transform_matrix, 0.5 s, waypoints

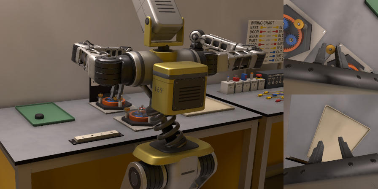R 318 -394 1021, 0 0 -100, 79 61 0, 40. L 430 -19 945, -14 29 -95, 89 45 1, 24. Base. Camera -1112 825 1409, 82 -52 -25, -53 -85 4
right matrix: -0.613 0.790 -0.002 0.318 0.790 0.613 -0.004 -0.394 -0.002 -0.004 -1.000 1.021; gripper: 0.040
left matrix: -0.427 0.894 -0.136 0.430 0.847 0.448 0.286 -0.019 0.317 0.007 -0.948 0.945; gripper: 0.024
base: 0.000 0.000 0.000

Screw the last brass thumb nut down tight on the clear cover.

right matrix: -0.613 0.790 -0.002 0.319 0.790 0.613 -0.004 -0.394 -0.002 -0.004 -1.000 1.022
left matrix: -0.788 0.556 -0.265 0.356 0.524 0.831 0.185 -0.102 0.323 0.007 -0.946 0.953; gripper: 0.000
